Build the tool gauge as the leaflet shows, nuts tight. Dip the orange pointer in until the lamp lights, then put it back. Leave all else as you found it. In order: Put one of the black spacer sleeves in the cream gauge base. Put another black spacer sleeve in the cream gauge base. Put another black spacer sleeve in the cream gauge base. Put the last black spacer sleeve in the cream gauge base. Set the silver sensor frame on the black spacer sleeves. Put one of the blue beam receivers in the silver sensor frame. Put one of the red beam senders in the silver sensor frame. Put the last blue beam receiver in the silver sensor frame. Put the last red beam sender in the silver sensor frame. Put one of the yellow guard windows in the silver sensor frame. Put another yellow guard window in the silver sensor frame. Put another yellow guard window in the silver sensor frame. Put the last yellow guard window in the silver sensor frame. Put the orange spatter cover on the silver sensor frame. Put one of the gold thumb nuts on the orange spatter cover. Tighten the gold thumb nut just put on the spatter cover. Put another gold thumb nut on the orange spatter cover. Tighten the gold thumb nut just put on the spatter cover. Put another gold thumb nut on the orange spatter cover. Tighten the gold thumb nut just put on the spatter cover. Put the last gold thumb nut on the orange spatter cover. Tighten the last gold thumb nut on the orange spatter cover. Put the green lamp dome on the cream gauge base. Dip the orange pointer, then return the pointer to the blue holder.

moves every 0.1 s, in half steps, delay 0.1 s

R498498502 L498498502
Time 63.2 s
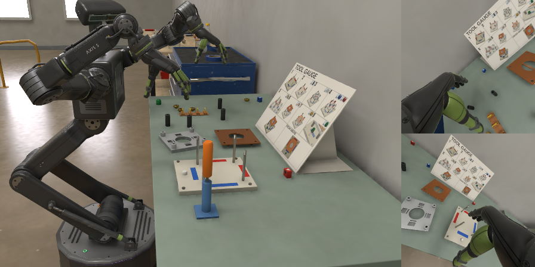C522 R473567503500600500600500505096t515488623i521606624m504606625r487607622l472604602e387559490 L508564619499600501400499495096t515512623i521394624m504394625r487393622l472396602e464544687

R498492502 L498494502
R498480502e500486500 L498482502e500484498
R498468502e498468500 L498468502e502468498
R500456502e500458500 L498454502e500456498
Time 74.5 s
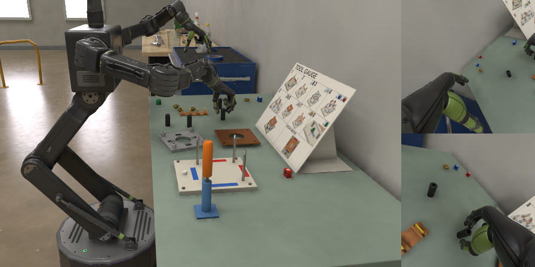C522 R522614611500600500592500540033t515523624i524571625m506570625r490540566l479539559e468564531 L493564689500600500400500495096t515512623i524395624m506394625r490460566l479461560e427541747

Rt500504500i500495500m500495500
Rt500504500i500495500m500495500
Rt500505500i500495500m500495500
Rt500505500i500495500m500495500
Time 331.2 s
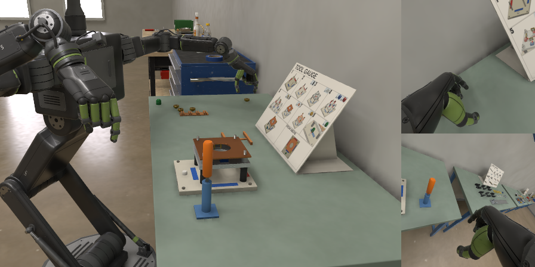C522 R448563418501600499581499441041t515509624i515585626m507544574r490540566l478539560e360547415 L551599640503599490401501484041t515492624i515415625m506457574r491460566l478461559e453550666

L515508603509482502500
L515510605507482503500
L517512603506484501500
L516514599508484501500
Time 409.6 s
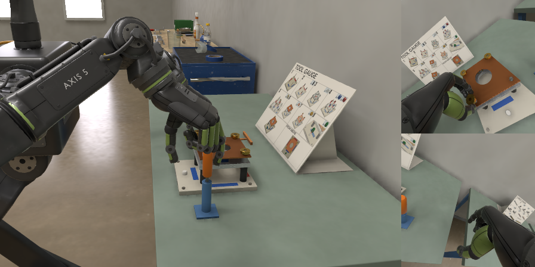C522 R497563390501600500599499489041t515509624i515585626m507544574r490540566l478539560e422548344 L497594496500600494401499485020t515472624i524437626m506437625r490458556l478458551e454553571

L496508503
L498510502
L498508502
L498506502
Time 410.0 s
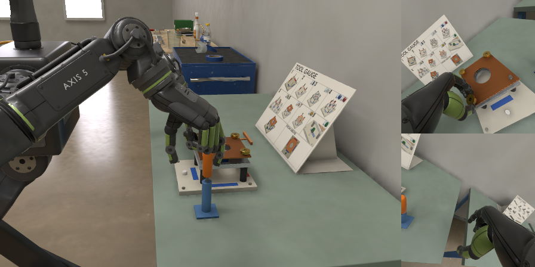C522 R497563389501600500599499489041t515509624i515585626m507544574r490540566l478539560e422548344 L497596496500600494401499485020t515473624i524437626m506437625r490458556l478458551e454555571

L498498502t501487497m500503500r500499500
L499496504
hold
hold
hold
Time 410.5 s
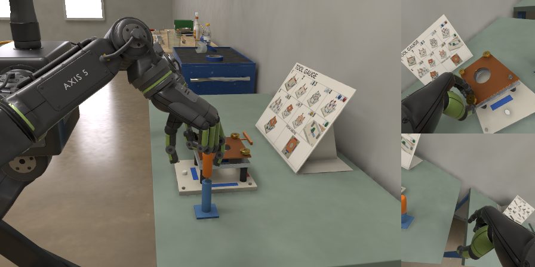C522 R497563389501600500599499489041t515509624i515585626m507544574r490540566l478539560e422548344 L497596496500600494401499485021t515473625i524437626m506437625r490457556l478458551e454555571

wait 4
Lt500493498i499504499m500502499
Lt500501500i500501500m500501500
Lt500502500i500498500m500498500
Lt500504500i500496500m500495500
Lt500506500i500491500m500491500r500501502l500501501
Lm500493500r500502504l501503503
Lt500501500i499496500r500501503l500501504
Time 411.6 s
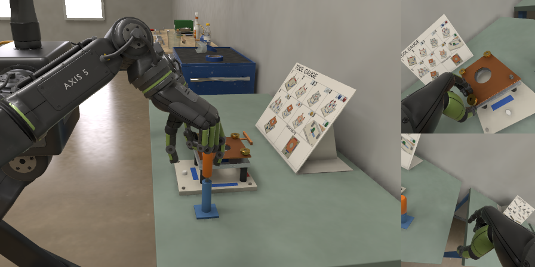C522 R497563390501600500599499489041t515509624i515585626m507544574r490540566l478539560e422548344 L497596496500600495401499485032t515478625i524431626m506431625r490458557l478459551e454555571

Lt500498500r500501506l500501503
Ll500501506
Lr500501505
L488500510504500499500r500500502
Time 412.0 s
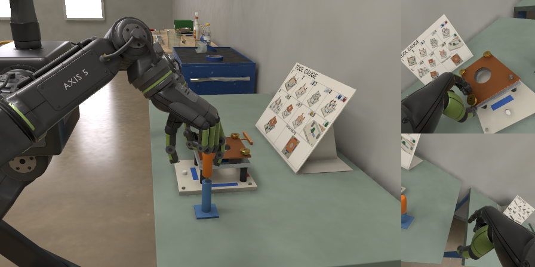C522 R497563389501600500599499489041t515509624i515585626m507544574r490540566l478539560e422548344 L497596496500600494401499485034t516478625i523428626m506429625r490459563l478461557e454555571

L468500524510500500500r500500502
L469500506510500500500
L490500459i500503499
L520500443502500500500i500507499
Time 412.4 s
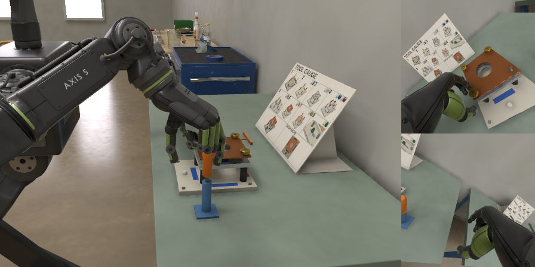C522 R497563390501600500599499489041t515509624i515585626m507544574r490540566l478539560e422548344 L493597498500600500401500484037t516477625i523422626m506429625r490460566l478461559e454554571

L547498469i500509499
L545496514i500502499m501504499
L515498562i500499500e474492547
L476500567e466494559
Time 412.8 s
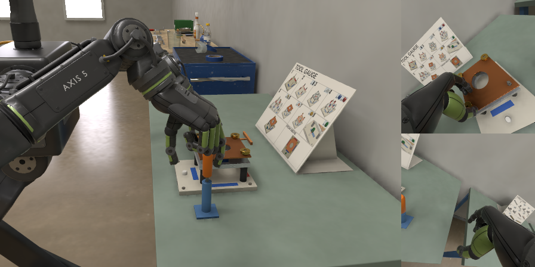C522 R497563389501600500599499489041t515509624i515585626m507544574r490540566l478539560e421548343 L501597494500600501401500485036t520481625i523431625m506429625r490460566l478461559e458554565

L444500539t492493499
L448500485t495494499
L480500437t498498499
L518500430500502502500t499500500
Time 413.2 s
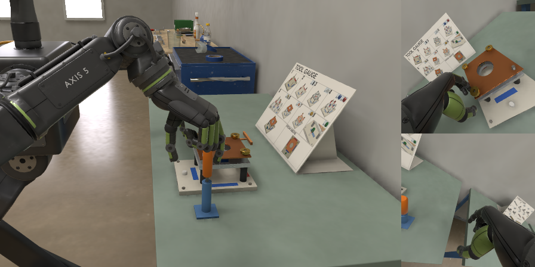C522 R497563390501600500599499489041t515509624i515585626m507544574r490540566l478539560e422548344 L493597499501600501401501484035t515477624i523423626m507429625r490460566l478461559e454554572

L546500461i501509499
L545498512i500503499
L518496564i500501500
L480496569i500499500e468494557
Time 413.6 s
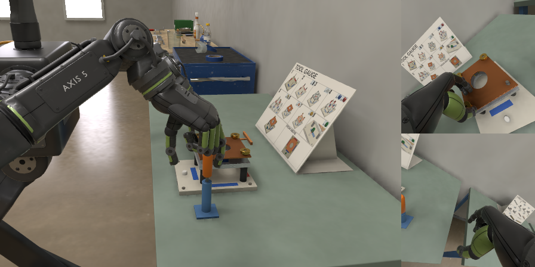C522 R497563388501600500599499489041t515509624i515585626m507544574r490540566l478539560e421548343 L501597494499600501401500485035t518480625i524430625m507429625r490460566l478461559e458555564

L450498540t492493499
L453498486
L480498437t500498499
L516498432t501500500
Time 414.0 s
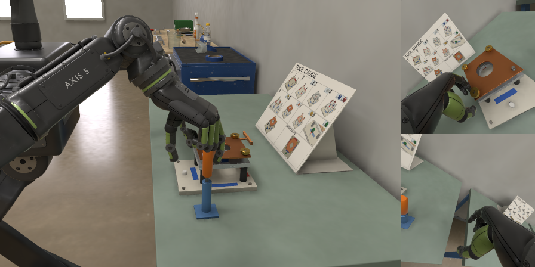C522 R497563390501600500599499489041t515509624i515585626m507544574r490540566l478539560e422548344 L494597500500600500401500484034t514477624i524427625m507429625r490460566l478461559e454554571

L544498463i500507499m500501500
L544498516i500502500
L516498566e471494554
L478498571e464496561
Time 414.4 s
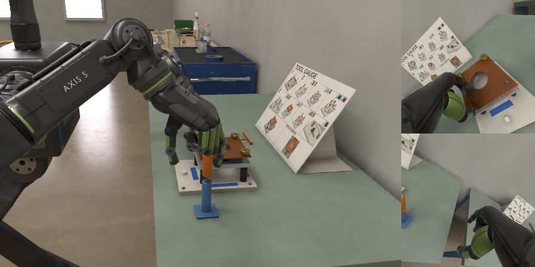C522 R497563389501600500599499489041t515509624i515585626m507544574r490540566l478539560e422548344 L501597494499600501401500485035t520480625i524429625m506429625r490460566l478461559e458554564

L448498540e478498537
L450500485t495493499e506500491
L478500435t499498500
L516496430
